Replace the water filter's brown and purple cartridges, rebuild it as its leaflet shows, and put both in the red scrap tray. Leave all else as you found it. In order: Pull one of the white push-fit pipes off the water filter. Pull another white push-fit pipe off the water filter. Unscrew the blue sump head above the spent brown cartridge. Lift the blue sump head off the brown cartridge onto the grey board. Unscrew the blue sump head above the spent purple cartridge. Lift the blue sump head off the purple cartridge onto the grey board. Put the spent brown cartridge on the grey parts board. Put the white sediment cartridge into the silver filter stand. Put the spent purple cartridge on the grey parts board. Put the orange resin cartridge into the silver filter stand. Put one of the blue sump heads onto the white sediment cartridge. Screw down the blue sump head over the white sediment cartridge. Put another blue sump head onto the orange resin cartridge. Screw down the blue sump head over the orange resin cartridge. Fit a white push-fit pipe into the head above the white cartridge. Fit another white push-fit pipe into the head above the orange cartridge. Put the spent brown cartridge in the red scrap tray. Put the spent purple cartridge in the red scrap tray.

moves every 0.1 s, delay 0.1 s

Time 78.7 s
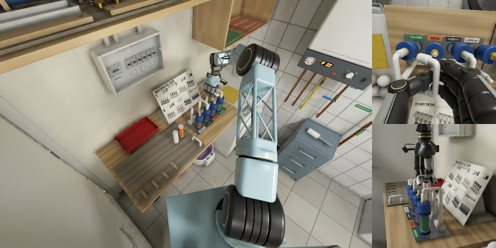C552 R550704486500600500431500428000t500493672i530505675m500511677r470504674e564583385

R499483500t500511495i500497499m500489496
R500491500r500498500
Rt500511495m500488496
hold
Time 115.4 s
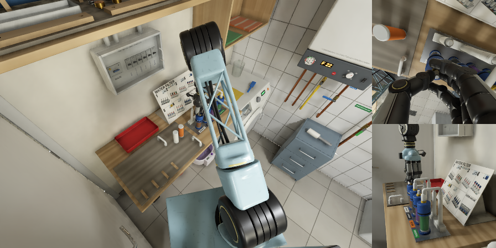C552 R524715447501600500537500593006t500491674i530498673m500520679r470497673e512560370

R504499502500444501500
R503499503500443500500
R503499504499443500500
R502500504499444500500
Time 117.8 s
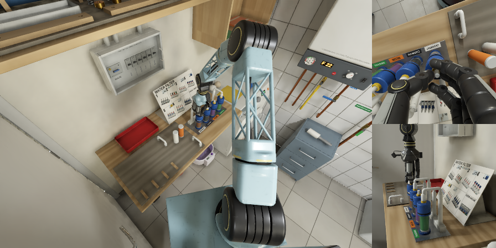C552 R526715449500600500403500475010t500489674i530500673m500522679r470498673e546560375

R499500497500556499500t500489500i500515503m500506499r500517503
R499500497500556500500t500485501i500518504r500519504
R499500498500556500500t500491501i500515503m500501499r500516503
R499500498500556500500t500496501i500509502m500499499r500509502
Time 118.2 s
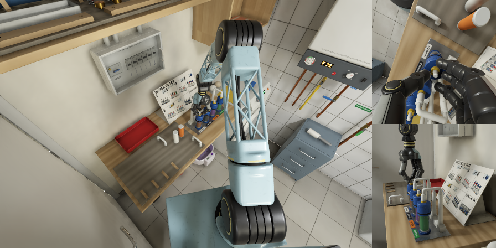C552 R526715448499600500414500552027t500477675i530517676m500528678r470517676e535558373

R498500499500556499500m500498500
R498500499500556499500i500502501m500497500r500502501e465501496
R498500499500556500500m500497500
R498500499500556500500m500497500r500501501
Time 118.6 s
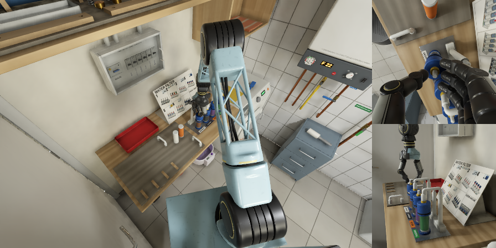C552 R525715448500600500467500594026t500476675i530521678m500525678r470521677e525558372

R499500500500556499500m500497500
R498499501500556499500
R498499501501555499500
R499500501501554500500
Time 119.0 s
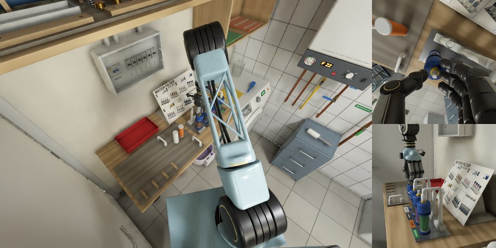C552 R524715448500600500553500585022t500476676i530521678m500522678r470522678e510561370

R500501500500553500500
R500500501500553500500e471512496
R499500501500552499500
R499500501501552499500
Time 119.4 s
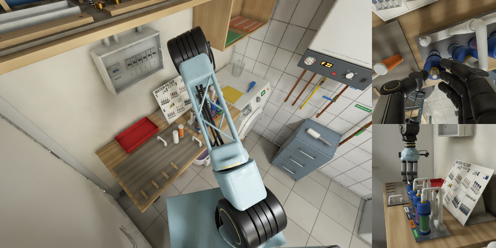C552 R524715448500600500597500526022t500476676i530521678m500522678r470522678e499565369

R500500501501551500500
R502500501500550500500
R501500501500548500500
R500500501500545500500
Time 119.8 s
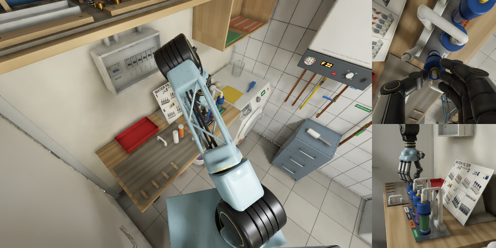C552 R524715449500600500590500457022t500476676i530521678m500522678r470522678e490570367

R500500500500536500500
R500500500500520500500
hold
hold
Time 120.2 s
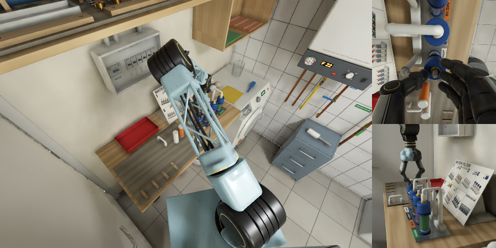C552 R524715449499600500571500430022t500476676i530521678m500522678r470522678e487573367

hold
Rt500502500i500498500m500497500r500497500
Rt500504500i500496500m500495500r500494500
Ri500496500m500495500
Rt500504500i500496500m500495500r500494500
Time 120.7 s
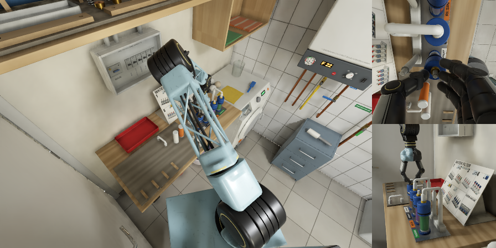C552 R524715449500600500571500430017t500478675i530519678m500519678r470518678e487573367

Rt500504501i500495501m500499500r500494500
Rt500504500i500496500m500500499r500494499
Rt500505501i500495500r500494500
Rt500505500i500494500r500495500
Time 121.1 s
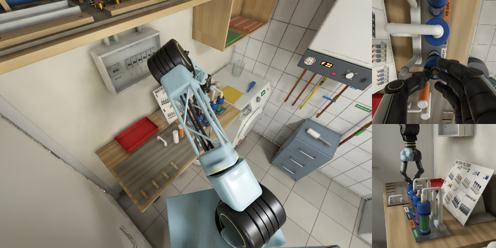C552 R524715449500600500571500430012t500483676i530514678m500518678r470511678e487573367

Rt500505500
Ri500495500
Rt500506497i500498498m500497499r500497498
R501500500t500512494i500496497m500493498r500494497
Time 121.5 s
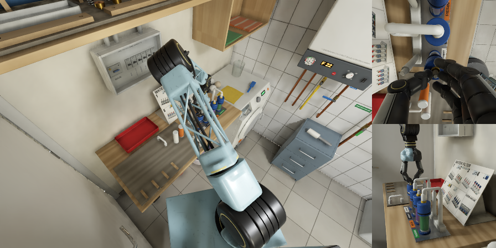C552 R524715449500600500571500430009t500486676i530508678m500519678r470507678e487573367

Rt500517491i500494496m500490496r500492496
Rt500516492m500490496
R501499500i500496499m500489497
R500499500
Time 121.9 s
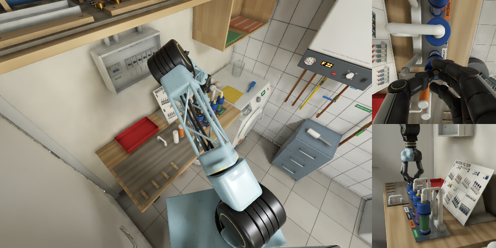C552 R524716449500600500572500430006t500489675i530502674m500519678r470500674e487573367

R499499501m500488496
Rt500514494m500487496r500499500
R500499500500494500500
R500499499500480500500m500486495r500499500e504495499
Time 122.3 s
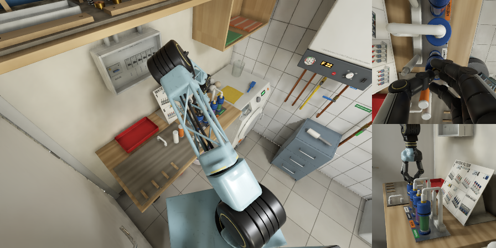C552 R523716449500600500573500432006t500490675i530501675m500520678r470498674e487573367

R500499499500465500500i500499500m500485495r500499500
R500499498500456500500
R500499498500452500500
R501499498500450500500
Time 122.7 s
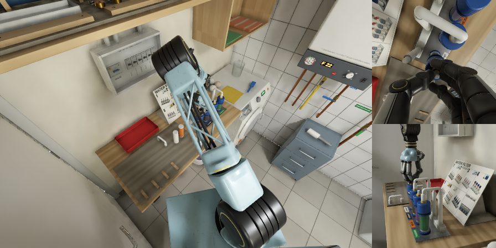C552 R523715449500600500596500473006t500490675i530500675m500520678r470498674e490570367

R501499498500450501500
R502499498500449501500
R502499498500448501500e525488503
R502499499500447500500
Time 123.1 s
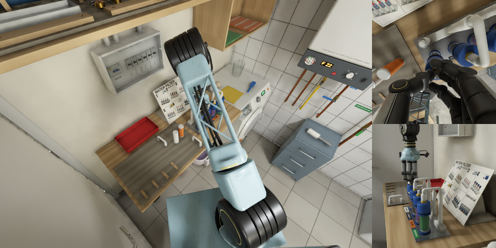C552 R523715448500600500590500543006t500490675i530500675m500520678r470498674e500564369

R502499499499447500500
R503499500499446500500
R503499500499445501500
R503499501500445501500
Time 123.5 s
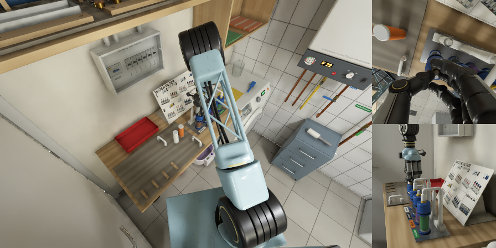C552 R524715447501600500527500596006t500490675i530500675m500520678r470498674e513560370

R503499501500444501500
R503499502500444500500
R503499503499444500500
R503499503499444500500i500499500m500484495r500499500
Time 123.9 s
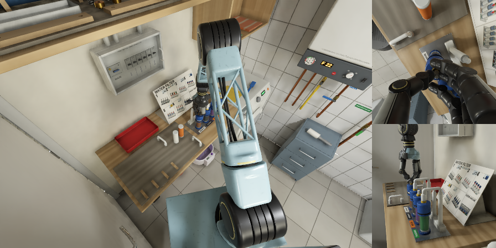C552 R526715447501600500451500587006t500490675i530500675m500520678r470498674e526557372

R502499503500444501500e529500504
R502499503500444501500
R501500504500444500500
R500500504500445500500
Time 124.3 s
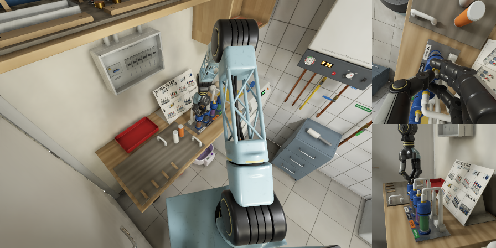C552 R526715448500600500404500527006t500490675i530499675m500520679r470497674e537558373

R500499503500445500500
R499500503499444500500
R499500503499447500500m500483494
R499500502500454500500
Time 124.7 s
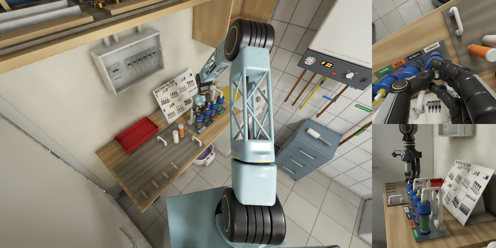C552 R526714449500600500412500452006t500491675i530499675m500520679r470497674e549560375

R500499501500468500500
R500497500500485500500
hold
hold
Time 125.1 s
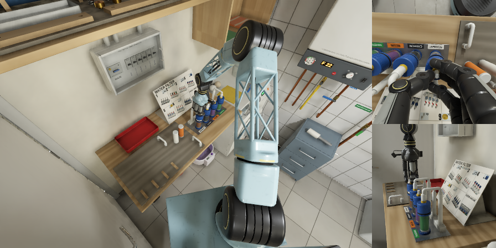C552 R526714449500600500429500429006t500491675i530499675m500520679r470497674e553561375

R500499500500500500500
hold
hold
R500495500t500512495m500482493
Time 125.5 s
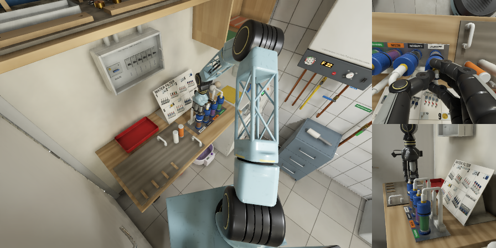C552 R526713449500600500429500429006t500491675i530499675m500520679r470497674e554560375

R500489500
R500480500
R500476499
R500482499
